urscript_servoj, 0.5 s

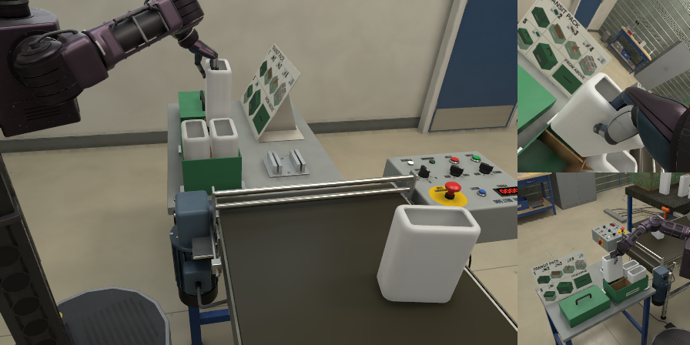R joints 107 -7 -111 76 75 -81 106, 544 120 209, 0 -1 -100, 94 -35 0, 0, tips 13 31 103, 18 41 105, 5 41 104, -10 40 102, -23 40 91. Torso joints 717. Base. Camera -29 -946 621, 50 68 -54, 82 -58 3
servoj([1.8613, -0.1284, -1.9397, 1.3245, 1.3128, -1.4084, 1.8488])
rq_move(255)
set_thumb([0.013, 0.031, 0.103])
set_index([0.018, 0.041, 0.105])
set_middle([0.005, 0.041, 0.104])
set_ring([-0.010, 0.040, 0.102])
set_little([-0.023, 0.040, 0.091])
set_torso([0.717])
set_base([0.000, 0.000, 0.0000])

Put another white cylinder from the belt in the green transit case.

servoj([1.8504, -0.1008, -1.9474, 1.4023, 1.2545, -1.4088, 1.8952])
set_thumb([0.016, 0.059, 0.088])
set_index([0.015, 0.021, 0.094])
set_middle([0.004, 0.034, 0.100])
set_ring([-0.010, 0.037, 0.100])
set_base([0.000, 0.000, -0.0001])
